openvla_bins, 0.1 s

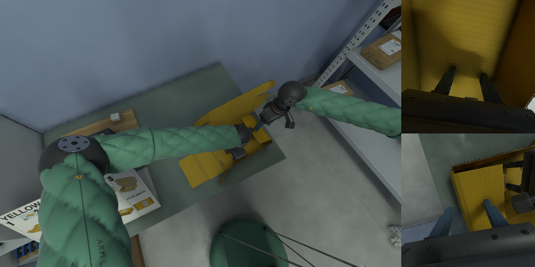R 276 -36 816, -19 49 85, -85 35 -39, 62. L 146 90 870, 3 39 92, 44 82 -36, 50. Base. Camera 1655, -3 -39 -92

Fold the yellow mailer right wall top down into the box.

126 131 132 129 131 127 145 128 128 128 128 128 128 117 128 128 128
